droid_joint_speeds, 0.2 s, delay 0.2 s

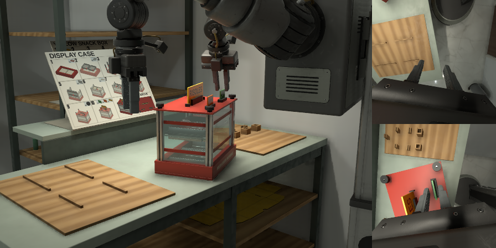R joints 127 8 -121 127 -69 19 99, 415 -186 259, 6 -34 -94, -99 -17 0, 22. L joints 128 49 -119 133 -74 18 -136, 401 319 275, 0 0 -100, -80 59 0, 49. Torso joints 807. Base. Camera -217 1101 454, 50 -84 -22, -86 -51 0

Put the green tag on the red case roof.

[0.15, 0.16, -0.05, 0.06, 0.07, 0.07, -0.08, 0.76, 0.01, -0.01, 0.01, 0.01, 0.00, 0.01, 0.01, 0.55, -0.004, 0.000, 0.000, 0.00]
